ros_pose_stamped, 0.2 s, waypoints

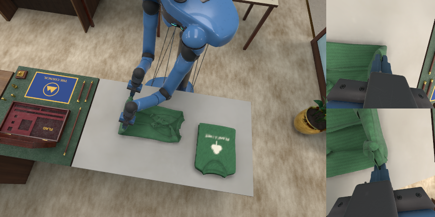R 450 104 152, 37 4 -93, 67 -70 24, 3. L 607 283 150, 37 4 -93, 68 -70 24, 5. Base. Camera 641 717 1396, -24 -30 -92, -84 54 4
right_pose: {position: {x: 0.4497, y: 0.1038, z: 0.1516}, orientation: {x: 0.904, y: 0.384, z: 0.180, w: 0.055}}
right_gripper: {position: 0.0032}
left_pose: {position: {x: 0.6072, y: 0.2832, z: 0.1501}, orientation: {x: 0.903, y: 0.386, z: 0.183, w: 0.054}}
left_gripper: {position: 0.0052}
base: {forward: 0.0000, left: 0.0000, turn_left: 0.000}

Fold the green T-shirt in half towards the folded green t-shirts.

right_pose: {position: {x: 0.4493, y: 0.1047, z: 0.1517}, orientation: {x: 0.904, y: 0.384, z: 0.181, w: 0.057}}
right_gripper: {position: 0.0000}
left_pose: {position: {x: 0.6070, y: 0.2842, z: 0.1499}, orientation: {x: 0.902, y: 0.386, z: 0.184, w: 0.055}}
left_gripper: {position: 0.0012}
base: {forward: -0.0337, left: 0.0319, turn_left: 0.000}
